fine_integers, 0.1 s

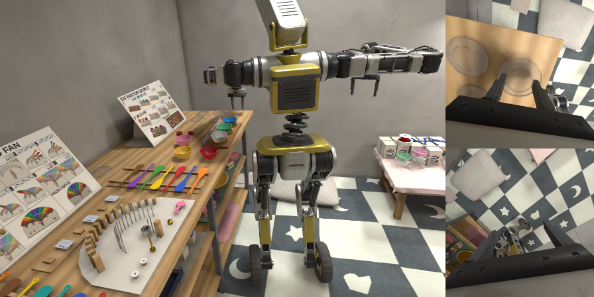R 265 -420 166, 0 0 -100, -60 -80 0, 95. L 576 219 52, 0 0 -100, -27 -96 0, 53. Base. Camera -1094 213 552, 90 7 -43, 3 -100 -9
26536,-42002,16647,29783,-9896,72,9466,57557,21894,5220,-31078,4342,-23,5344,0,0,0

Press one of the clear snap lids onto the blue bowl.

26534,-42003,16648,29784,-9896,72,9466,57212,21993,5301,-31081,4332,-34,4486,-24,9,-2
